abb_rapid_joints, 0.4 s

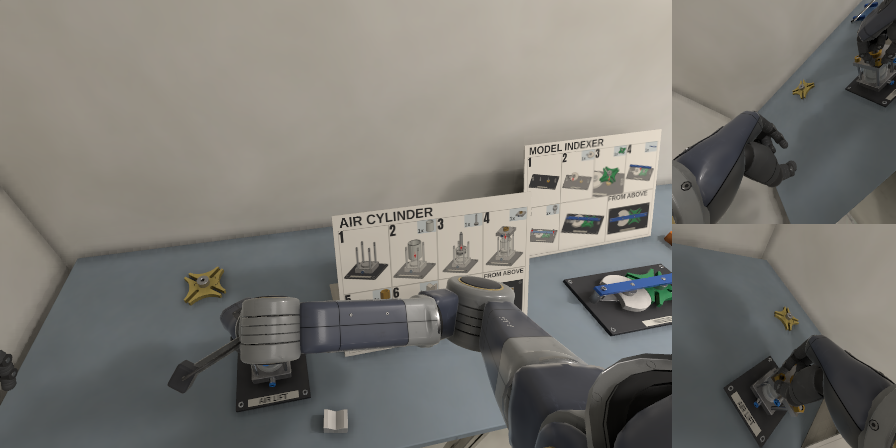R joints 18 55 -85 108 25 -87 63, 425 34 128, 0 0 -100, 95 31 0, 0, tips 14 36 124, 16 58 125, 6 44 67, -10 40 59, -21 40 53. L joints 98 85 -83 118 89 -61 -1, 397 333 232, 0 0 -100, -94 34 -1, 12, tips 15 -28 124, 15 -66 125, 7 -44 74, -10 -40 66, -21 -39 60. Torso joints 654. Base. Head -18 42. Camera 112 -25 673, 71 -23 -67, -31 -95 0
T_ROB_R: MoveAbsJ [18.2,55.4,-85.2,107.9,24.5,-87.1,62.6], vmax, fine, tool0;
T_ROB_R: g_MoveTo 0.0;
T_ROB_R: Set_thumb [14.4,36.4,123.7];
T_ROB_R: Set_index [15.8,58.4,124.8];
T_ROB_R: Set_middle [6.4,44.2,66.9];
T_ROB_R: Set_ring [-9.8,40.0,59.2];
T_ROB_R: Set_little [-21.2,40.0,53.4];
T_ROB_L: MoveAbsJ [98.0,84.7,-83.2,117.7,88.9,-61.1,-0.9], vmax, fine, tool0;
T_ROB_L: g_MoveTo 11.8;
T_ROB_L: Set_thumb [15.1,-28.0,124.2];
T_ROB_L: Set_index [15.0,-65.8,125.4];
T_ROB_L: Set_middle [6.6,-43.8,74.0];
T_ROB_L: Set_ring [-9.9,-40.2,65.9];
T_ROB_L: Set_little [-21.4,-39.3,59.7];
Set_torso [654.4];
Set_base [0.0,0.0,0.0];
Set_head [-17.9,42.0];

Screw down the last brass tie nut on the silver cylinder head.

T_ROB_R: MoveAbsJ [1.0,53.8,-77.0,98.9,15.9,-111.9,92.9], vmax, fine, tool0;
T_ROB_R: g_MoveTo 0.3;
T_ROB_R: Set_thumb [17.9,51.4,118.3];
T_ROB_R: Set_index [18.1,45.5,119.8];
T_ROB_R: Set_middle [6.4,44.2,63.9];
T_ROB_R: Set_ring [-9.8,41.4,56.9];
T_ROB_R: Set_little [-21.4,41.5,51.1];
T_ROB_L: MoveAbsJ [97.8,84.9,-83.1,117.7,89.0,-61.1,-0.7], vmax, fine, tool0;
T_ROB_L: g_MoveTo 11.1;
T_ROB_L: Set_thumb [15.4,-27.7,124.2];
T_ROB_L: Set_index [14.7,-65.7,125.3];
T_ROB_L: Set_middle [6.6,-43.2,73.7];
T_ROB_L: Set_ring [-9.9,-40.1,65.7];
T_ROB_L: Set_little [-20.9,-39.2,59.1];
Set_torso [653.6];
Set_base [-0.1,-0.2,0.0];
Set_head [-17.8,42.0];
